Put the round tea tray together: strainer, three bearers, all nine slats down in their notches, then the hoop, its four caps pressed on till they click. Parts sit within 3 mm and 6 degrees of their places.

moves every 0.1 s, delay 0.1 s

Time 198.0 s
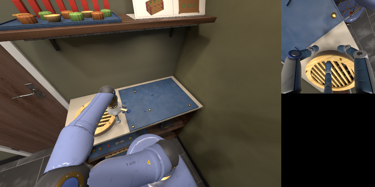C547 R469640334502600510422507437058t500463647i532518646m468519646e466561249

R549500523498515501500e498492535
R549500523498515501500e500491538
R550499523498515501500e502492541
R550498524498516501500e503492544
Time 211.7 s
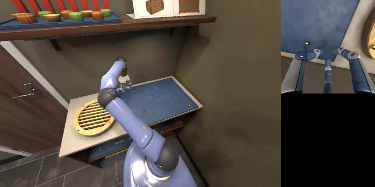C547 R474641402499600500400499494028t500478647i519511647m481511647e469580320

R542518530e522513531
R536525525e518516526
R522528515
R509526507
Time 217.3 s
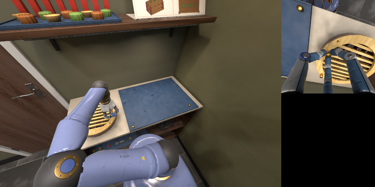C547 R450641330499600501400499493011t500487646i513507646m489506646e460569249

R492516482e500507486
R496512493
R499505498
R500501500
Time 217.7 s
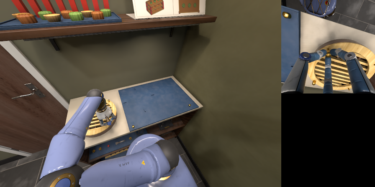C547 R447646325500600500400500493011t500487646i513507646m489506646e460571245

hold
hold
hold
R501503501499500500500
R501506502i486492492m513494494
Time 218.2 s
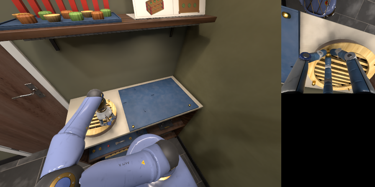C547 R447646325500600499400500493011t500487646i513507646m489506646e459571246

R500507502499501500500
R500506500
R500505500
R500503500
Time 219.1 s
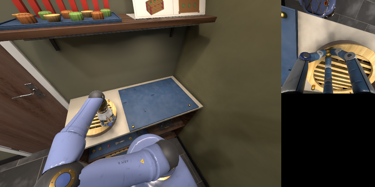C547 R447650325500600499400500494011t500487646i513507646m489507647e458572247

R500502500501499500500t500515492i478489486m520490487
R500504499t500520488i473486480m525486481
R500506499i472486480m526486481
R500506500
R500506499
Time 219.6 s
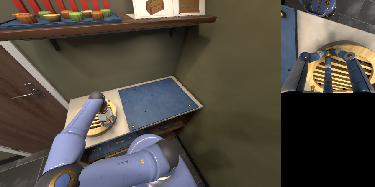C547 R447651325500600500400500493009t500488645i512507646m490506646e458573246

R500506499m525487482
R499506499
hold
R500504499
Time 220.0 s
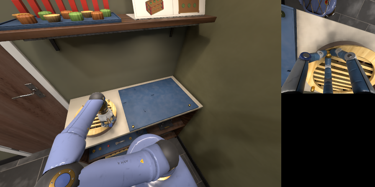C547 R447652325499600500400499493009t500488645i512507645m490506645e458573247

R500503499e498505498
Re498504498
hold
hold
hold
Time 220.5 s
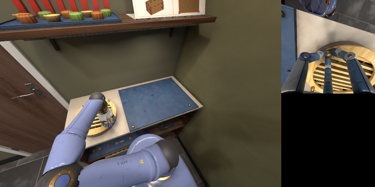C547 R447652325500600500400500493009t500488645i512507646m490506645e458574246

R499502499t501514493i479488487m520492488
Rt501510496i484491491m516495492
R499501499t501508497i487493493m512497494
R500499499t500506497i489494494m510498496
R500498499t500505498i491495496m508498497
R500498499t500504498i492496496m507499497
R499497499t500503499i493496497m506499498
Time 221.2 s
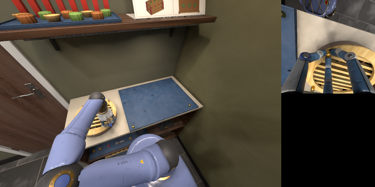C547 R447651325500600500400500493012t500487646i513507646m488507647e458573246

R500497499
Rt500503499i494497497m505499498
hold
Rt500503499
Ri495497497
Rt500502499
Rm505499498
Ri496498498m504499498
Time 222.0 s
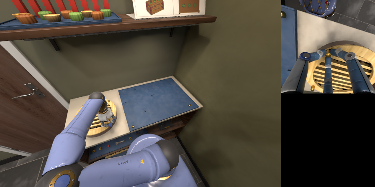C547 R447651325500600499400500493016t500485647i514508647m486508648e458573246

Rt500501500i499499500m501500500
Rt500499500i501500500m499500500
Ri501501500m499501500
Rt500498500i502501500m499501500
Rt500497500i502501500m498501500
Rt500494500i505503500m495503500
Ri504502500m495503499
Rm497502499
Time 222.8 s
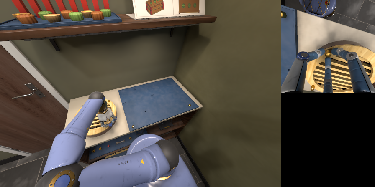C547 R447650325500600499400500493025t500479647i518510647m482510647e458573246

hold
R500498500
R500491500
R504483501
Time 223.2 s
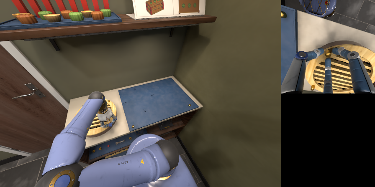C547 R447649325500600499400500493028t500478647i519511647m481511647e459572246

R518480505500503500500e505491501
R533480510500505500500e505490505
R545485514500507500500e505488510
R550490515500507499500e505487514
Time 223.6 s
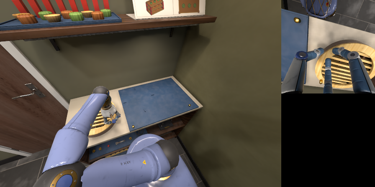C547 R459641328499600500400499499028t500478647i519511647m481511647e461567248

R553494515500507499500e503488518
R554497515500507499500e502489521
R554499516500508499500e502490526
R554500516500508499500e503490530
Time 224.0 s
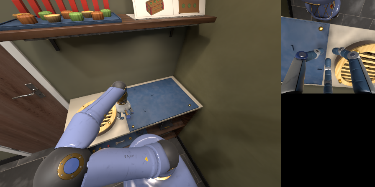C547 R481640334499600500400499510028t500478647i519511647m481511647e463562257

R554500516501507499500e505490533
R554500516501507499500e507489535
R555499516500507499500e509489539
R554499516500507499500e512490540
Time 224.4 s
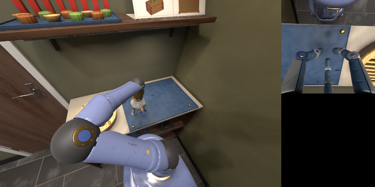C547 R503640341498600500402498520028t500478647i519511647m481511647e466557272

R554499516500507498500e515490541
R553500516500508498500e517491542
R553500516501508499500e520492542
R554501516501508499500e524494543
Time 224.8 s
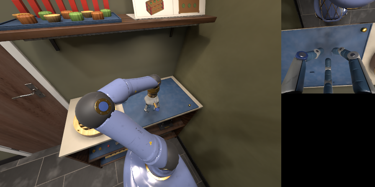C547 R525640347499600500405499530028t500478647i519511647m481511647e474553290

R554500516501507499500e527496542
R554499515500507499500e529498541
R555499515500507499500e531500540
R556500516501507499500e533503540
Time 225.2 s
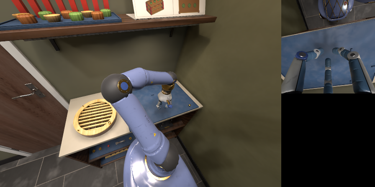C547 R547639353499600500408499540028t500478647i519511647m481511647e487551307

R555500516501508499500e534506538
R554500516501508499500e535509537
R554500516501507499500e536511535
R554501516501507499500e538513533
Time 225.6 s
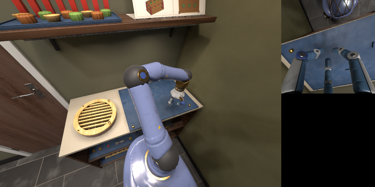C547 R570640359499600500413499550028t500478647i519511647m481511647e502555322

R554502515501507499500e540515531
R553503515501507499500e541517528
R553506515501507499500e543520526
R553510515501508500500e545523523
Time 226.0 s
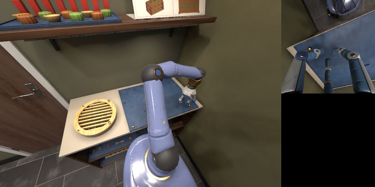C547 R592641365499600500419500558028t500478647i519511647m481511647e519562335

R549518514501508500500e543525521
R542525512501507499500e537526518
R526528508501504499500e523521512
R511526504501502499500e510514507
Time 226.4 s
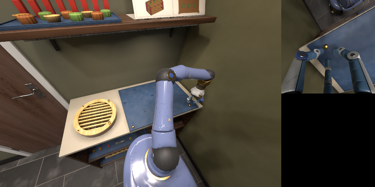C547 R609650370499600500424499565028t500478647i519511647m481511647e534572342

R502517501e502507504
hold
hold
hold
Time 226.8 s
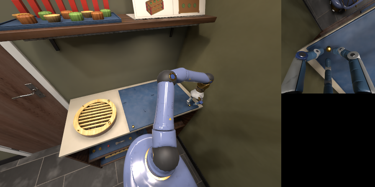C547 R609654370500600500425499566028t500478647i519511647m481511647e535574343

hold
R500508500
R499515499
R499516499
R500512499
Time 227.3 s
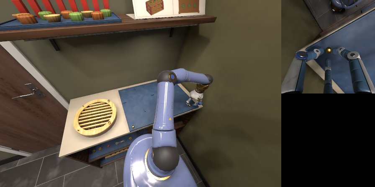C547 R609658370500600500425499566028t500478647i519511647m481511647e535575344

R500507500
R500503500
hold
hold
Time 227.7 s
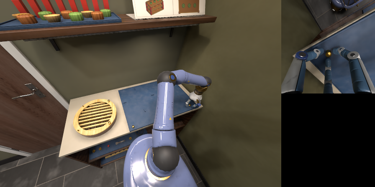C547 R609661370500600501425499566028t500478647i519511647m481511647e535576344

hold
Rt500506500i495497500m505497500
hold
Rt500506500i495497500
Rt500506500i495497500m505497500
Rt500506500i495497500m505497500
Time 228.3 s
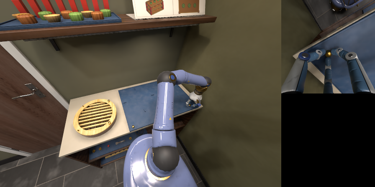C547 R609661370500600501425499566016t500485647i514508647m486508647e535576344

Rt500501500i499499500m503499500
Rt500505497i494496496m506497496
Rt500509495i488493493m511494493
Rt500512493i484491490m514492491
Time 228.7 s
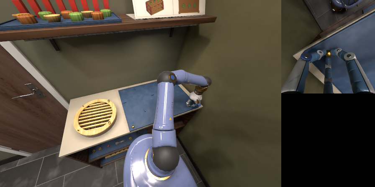C547 R609661370500600501425499566013t500486647i513507647m487507647e535576344

Rt500511494i485492491
hold
R500496500i486492492
R500489500
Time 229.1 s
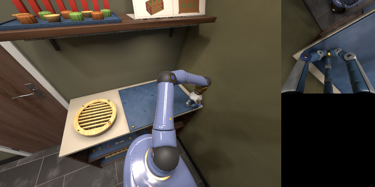C547 R609661370500600501425500566011t500487646i512507647m488507646e535576344

R497478500e494492496
R491467500e488486493
R479462501e479481489
R466464502e469478486
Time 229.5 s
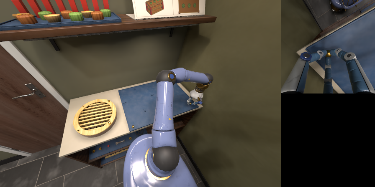C547 R607650370500600501425500566011t500487646i512507647m488507646e530570341

R455473503e462480485
R449482505e459484485
R446489505e458488484
R444494505e459491483
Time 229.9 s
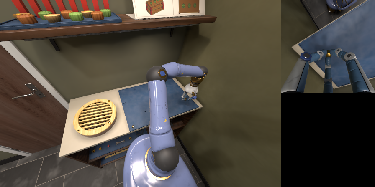C547 R588640371500600501425500566011t500487646i512507647m488507646e514563335

R444498505e460493482
R444500505e462496482
R444500504e463497481
R445500503e465498479
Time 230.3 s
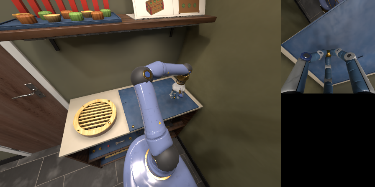C547 R565639374500600501425500566011t500487646i512507647m488507646e497561327

R445501503e467500479
R445500504e469502479
R445500505e471503479
R445500505e473503479
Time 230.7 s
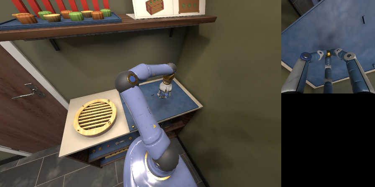C547 R542639375500600501425500566011t500487646i512507647m488507646e484561317

R446500504500500501500e476504479
R445500503e477505479
R446500503e479506481
R445499504e480507482
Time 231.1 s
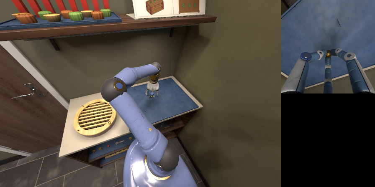C547 R519639377500600501425500566011t500487646i512507647m488507646e473563309

R446500504e482508484
R446500504e484509486
R447500505e485509488
R446501505e486510490
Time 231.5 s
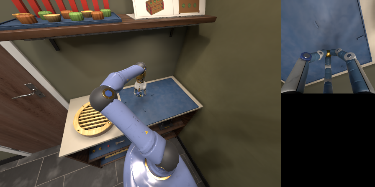C547 R497639379500600501425500566011t500487646i512507647m488507646e466567303

R445501505e488511491
R445501504e489512493
R445500504e490512495
R446500504e491512498
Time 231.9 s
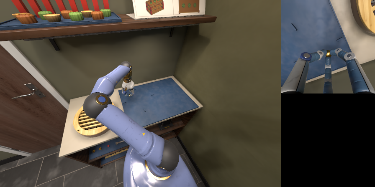C547 R474639381500600501425500566011t500487646i512507647m488507646e461572300

R446501504e492513501
R448503504e493514504
R456506504e495514505
R469508503
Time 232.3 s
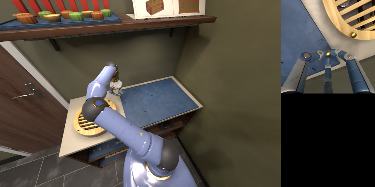C547 R452641382501600501425500566011t500487646i512507647m488507646e458579301

R483507502
R494503501
hold
hold
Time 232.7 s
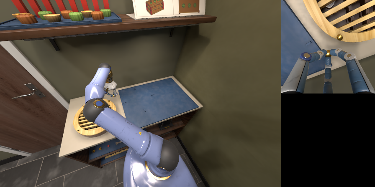C547 R445643383500600501425500566011t500487646i512507647m488507646e457580302

hold
hold
B500502500
B500507500
B500515500
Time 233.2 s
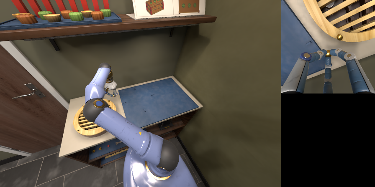C547 R445643383500600501425499566011t500487646i512507647m488507646e457580302

R499500500t500509495i485491491m514493492 B500523500
B500530500
B500537500
B500542500
